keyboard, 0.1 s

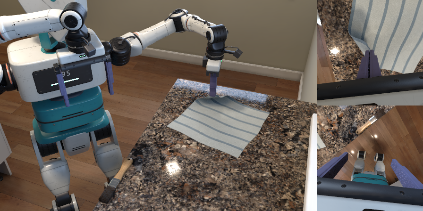R -238 621 882, 0 100 0, -92 0 -39, 128. L 189 820 1161, 0 100 0, -25 0 -97, 1. Camera 1803, -2 60 80, 100 4 0

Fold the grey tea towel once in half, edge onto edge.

L> a3 r5 s17 e4 x1
